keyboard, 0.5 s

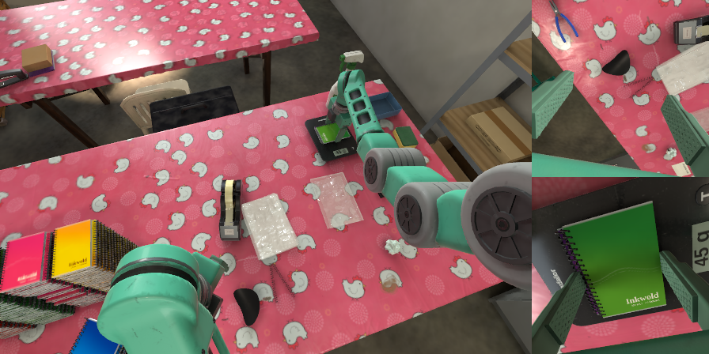R 279 803 622, 0 100 0, 30 0 -95, 86. L -112 511 4, 0 100 0, 44 0 90, 104. Base. Camera 1601, 0 89 45, 100 0 0

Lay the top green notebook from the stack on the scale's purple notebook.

R> a2 f1 s1 x5
